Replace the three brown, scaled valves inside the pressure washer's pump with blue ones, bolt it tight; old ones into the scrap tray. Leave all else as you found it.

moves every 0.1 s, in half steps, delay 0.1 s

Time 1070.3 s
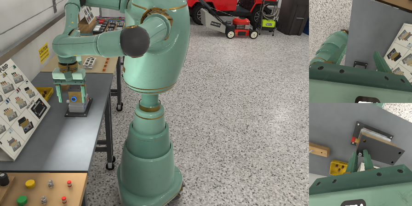C530 R404645562501600500562499422017e400556626 L426630472499600500400499495077e489559440

R500498500500472500500
hold
R500500502
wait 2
R500500500500500500490
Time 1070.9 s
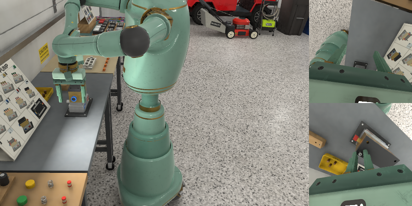C530 R404645562501600500576499435017e400555625 L426630472499600500400499495077e489559440

hold
R502498502
hold
hold
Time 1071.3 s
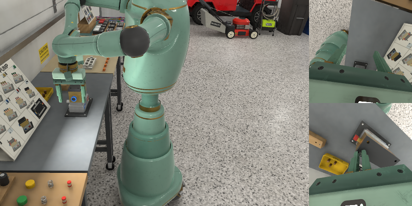C530 R404646562501600500576499435009e400555625 L426630472499600500400499495077e489559440

R502498502500514500497
R502498502500536500500
R502498502500562500500
R502498502500586500500
